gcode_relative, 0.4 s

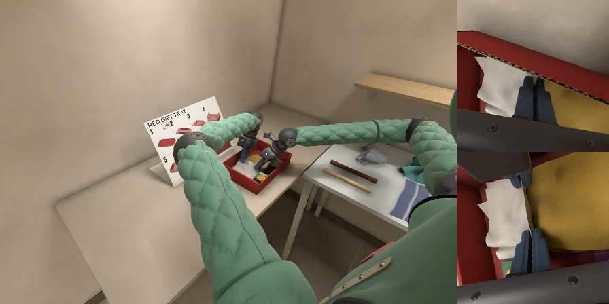R 711 -291 37, 36 43 -83, 21 -90 -37, 2. L 793 -272 35, -14 35 -93, 21 -90 -37, 3. Base. Camera 150 326 701, 64 -50 -58, -60 -80 3

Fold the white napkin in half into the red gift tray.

T1 G91 G1 X0.4 Y-2.8 Z8.3 A-0.9 B-0.1 C0.0 S22.2
T2 G91 G1 X1.2 Y-3.3 Z8.7 A-0.7 B-0.5 C0.0 S21.7
